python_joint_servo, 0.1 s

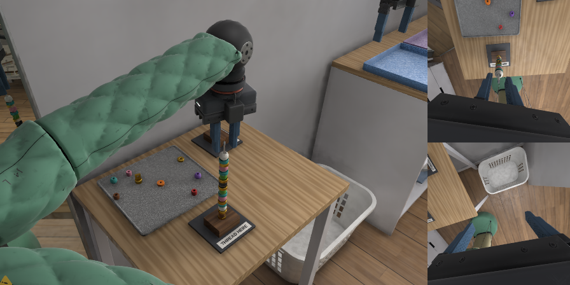R joints -9 123 27 113 -55 91 -146, 594 -441 363, 0 0 -100, 0 -100 0, 110. L joints 113 48 -89 124 113 -96 66, 575 142 258, -1 0 -100, -21 -98 0, 28. Torso joints 481. Base. Camera 106 528 712, 64 -49 -60, -60 -80 1
right.servo_j([-0.164, 2.139, 0.477, 1.965, -0.953, 1.581, -2.556])
right.gripper.move(0.110)
left.servo_j([1.966, 0.838, -1.549, 2.170, 1.967, -1.679, 1.143])
left.gripper.move(0.028)
torso.move(0.481)
base.move(0.000, 0.000, 0.000)

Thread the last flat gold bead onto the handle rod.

left.servo_j([1.977, 0.832, -1.537, 2.156, 1.984, -1.694, 1.141])
